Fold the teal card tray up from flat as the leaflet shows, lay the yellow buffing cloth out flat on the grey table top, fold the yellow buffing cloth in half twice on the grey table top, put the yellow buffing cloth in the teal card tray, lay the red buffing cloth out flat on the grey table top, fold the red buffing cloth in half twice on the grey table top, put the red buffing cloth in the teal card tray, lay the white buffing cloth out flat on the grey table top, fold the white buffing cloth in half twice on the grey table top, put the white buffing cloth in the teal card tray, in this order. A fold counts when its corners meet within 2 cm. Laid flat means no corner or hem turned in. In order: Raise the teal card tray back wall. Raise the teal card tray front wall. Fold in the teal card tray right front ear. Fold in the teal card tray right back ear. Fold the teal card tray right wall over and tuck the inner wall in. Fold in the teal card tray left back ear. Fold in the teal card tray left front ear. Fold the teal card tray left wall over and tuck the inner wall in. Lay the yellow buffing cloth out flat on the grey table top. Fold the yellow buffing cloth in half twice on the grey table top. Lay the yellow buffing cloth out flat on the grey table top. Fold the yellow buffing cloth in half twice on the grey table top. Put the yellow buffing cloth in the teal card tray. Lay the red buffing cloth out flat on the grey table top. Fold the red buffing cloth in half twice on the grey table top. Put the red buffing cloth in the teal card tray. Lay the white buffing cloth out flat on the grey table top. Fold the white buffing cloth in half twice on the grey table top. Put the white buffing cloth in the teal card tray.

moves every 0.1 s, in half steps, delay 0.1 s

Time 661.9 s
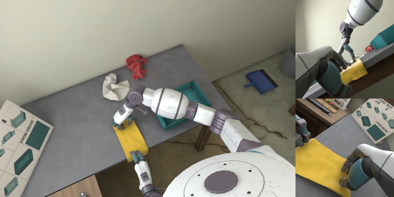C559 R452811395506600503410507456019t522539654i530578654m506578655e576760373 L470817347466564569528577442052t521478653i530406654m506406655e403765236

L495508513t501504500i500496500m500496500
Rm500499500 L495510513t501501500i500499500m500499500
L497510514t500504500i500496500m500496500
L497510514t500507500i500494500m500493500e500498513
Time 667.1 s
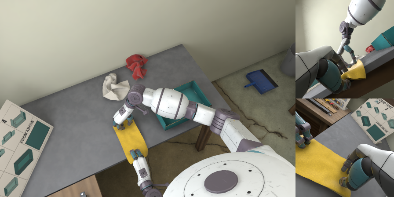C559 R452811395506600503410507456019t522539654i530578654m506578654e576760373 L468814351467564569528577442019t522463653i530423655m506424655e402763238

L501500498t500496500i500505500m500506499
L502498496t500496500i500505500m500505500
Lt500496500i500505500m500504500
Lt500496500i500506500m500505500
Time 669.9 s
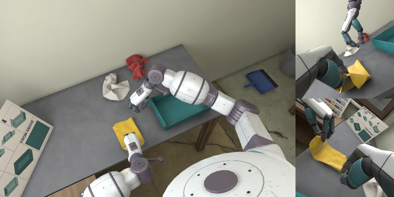C559 R475790411500600501410500457007t521546653i530572654m506573654e596751379 L463795364483592535539539417000t521454654i530435655m506439654e391748251

R526492519t500501501m500496500 L486488531482500490500
R514498508t500504500i500495500m500495500 L486492529480500491500
Rt500505500i500495500m500495500 L486490531480500491500e493476537
R500500500t500501500i500499500m500501500 L487494532482500490500
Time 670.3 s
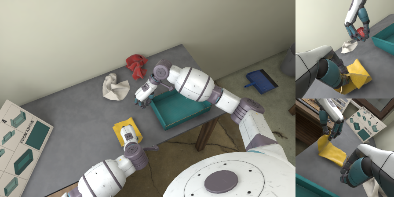C559 R481788415500600500410500457000t522549653i530567655m506567654e600749379 L460793370490597520541522412000t521454654i530435655m506439654e389741259

Rt500505499i500497499m500499500 L486498534482500490500
Rt501509497i500494498m500497499 L485502533480500491500
Rt501510497i500492498 L485506533480500491500e501480535
Rt501509497m500497499 L485506533482500490500
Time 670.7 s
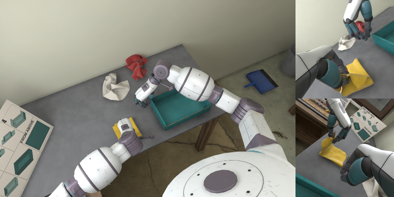C559 R481788415500600500410501457000t521551653i530566655m506566654e600749379 L457793375495600508542509410000t521454654i530435655m506439654e389739264

L484508534482500490500
L485510533482500490500
L487514532482500490500
Rt501508498 L486516531484500491500
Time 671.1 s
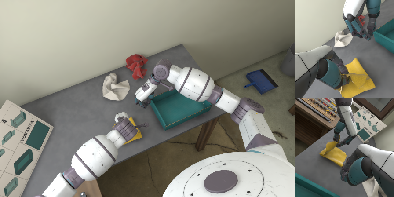C559 R481788415500600500410501457000t521552653i530565655m506563653e600749379 L455795382502600494542494410000t521454654i530435655m506439654e390736271

L486518529488500493500e510492528
Rt501507498i499494498 L486520526489500494500
Rt501506498i499495498 L487524525490500497500
Rt501505498i499496498 L488528523492500498500
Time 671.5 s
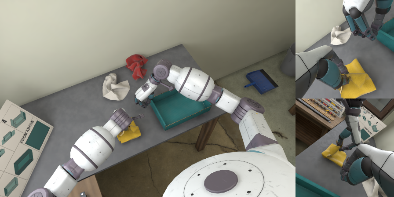C559 R481788415500600500410501457000t521552653i530565655m506564653e600749379 L452798388508598484542482411000t521454654i530435655m506439654e392735277

Rt501506498i500495498 L488526523495500497500
Rt501508498i500494498 L490522518496498498500
Rt501509498i500493498m500499500 L494518511498500499500
Rt501507498i500494498 L497510505
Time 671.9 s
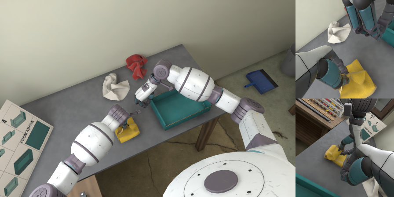C559 R481788415500600500410501457000t521552653i530565655m506563654e600749379 L450804392510597479542476412000t521454654i530435655m506439654e395736281

Rt501505498i500495498m500499500
Rt501503499i499496499m500499500 L500500500
Rt501505499i499496499
Rt501505499
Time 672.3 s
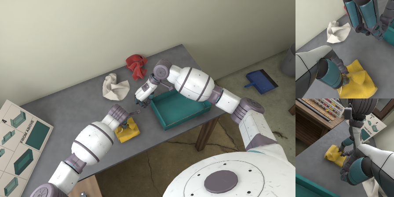C559 R481788415500600500410500457000t521551653i530566655m506563654e600749379 L449805393510597479541477412000t521454654i530435655m506439654e395736281

Rt501503499i500497499m500501500
Rt501502499i500498499
Ri500497499
Rt501505499i500496499m500499500
Rt501506498i500495498
Rt501504499i500496499
Ri500497499
hold
Rt501503499i499498499m500501500
Ri499497499m500501500
Rt501504499m500500499
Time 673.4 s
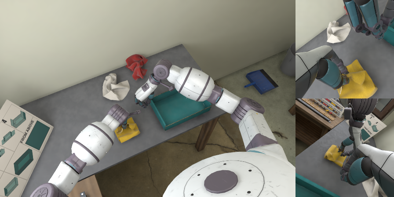C559 R481788415500600500410500457000t521551653i530565655m506564654e600749379 L449805392510597479541477412000t521454654i530435655m506439654e395736281

Rt501505499m500499500
Ri500496498m500499500
hold
Rt501503499i500497499
Rt501504499i500496499
hold
Rt501503499
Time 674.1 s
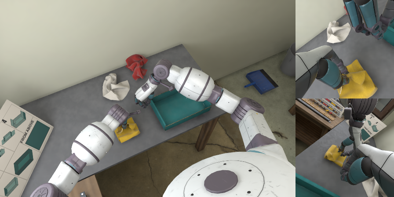C559 R481788415500600500410500457000t521552654i530566655m506564654e600749379 L449805392510597479541477412000t521454654i530435655m506439654e395736281

Ri499497499
hold
hold
Rt501504499
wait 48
L500500500495498497500
L499498502489498494500
L498496504484500491500
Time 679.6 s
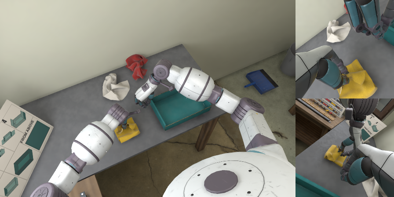C559 R481788415500600500410501457000t521551653i530566655m506563654e600749379 L449805392511597476542474413000t521454654i530435655m506439654e396736282

L497494505481500490500
L497494505476500489500e510484533
L500494504476500489500
L500496504476500489500
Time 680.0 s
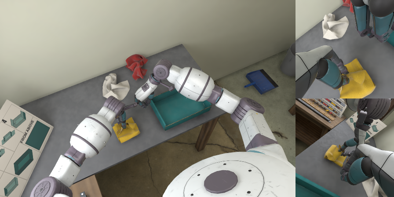C559 R481788415500600500410501457000t521551653i530566655m506563654e600749379 L449804392518591463539459418000t521453654i530435655m506439654e397734287

L500498504477498488500
L498498504477498488500
L498500504476500489500
L498500504478500490500
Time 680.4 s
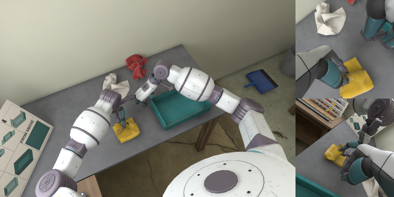C559 R481788415500600500410501457000t521551653i530566655m506563654e600749379 L449803393526581448536442427000t521453654i530435655m506439654e401733293

L500502504478500490500
L498502504477500488500
L498502504477500488500
L498504504478500490500
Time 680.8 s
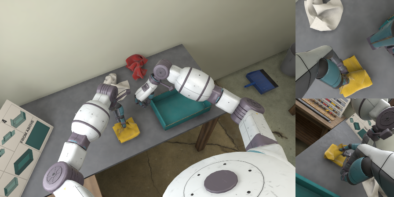C559 R481788415500600500410501457000t521551653i530566655m506563654e600749379 L449803393532569435530428438000t521453654i530435655m506439654e407733301

L498504504478500490500
L500506504476500489500
L497506505478502490500e538490543
L498504504481502492500
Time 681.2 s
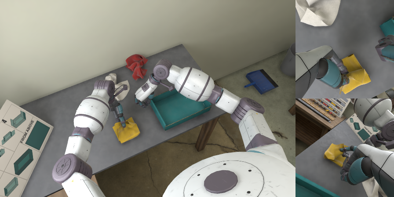C559 R481788415500600500410501457000t521551653i530566655m506563654e600749379 L449804393538553424523415452000t521453654i530435655m506439654e416732311

L497502501487500495500
L500502500
L497500501498500499500
L500500500
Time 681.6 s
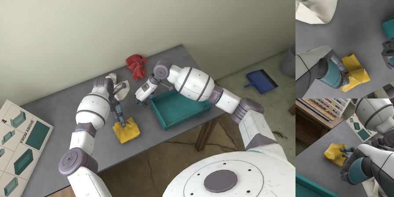C559 R481788415500600500410501457000t521551653i530566655m506563654e600749379 L449804393539547421521412458000t521453654i530435655m506439654e419731314

hold
hold
hold
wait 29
L499502502504500502500
